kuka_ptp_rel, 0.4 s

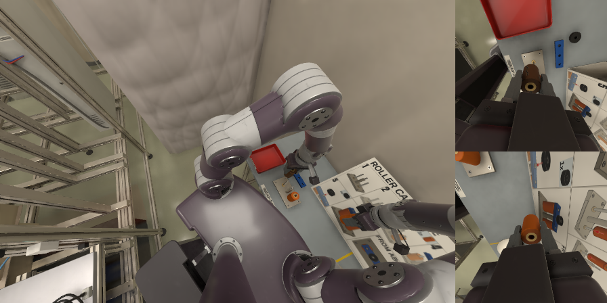R joints 14 14 33 111 0 23 -82, 366 -265 1034, 0 0 -100, 93 -37 0, 38. L joints -29 14 30 107 1 28 74, 350 23 1053, 0 -1 -100, 71 -71 0, 37. Torso joints 833. Base. Camera -15 45 1689, 31 33 -89, 73 -69 0

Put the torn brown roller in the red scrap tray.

R: PTP_REL {A1 -10.10, A2 -3.92, A3 -0.36, A4 3.33, A5 -0.08, A6 0.90, A7 10.17}
R: GRIP(24.0)
L: PTP_REL {A1 8.72, A2 -0.62, A3 0.84, A4 0.68, A5 0.52, A6 -1.18, A7 -53.83}
L: GRIP(24.7)
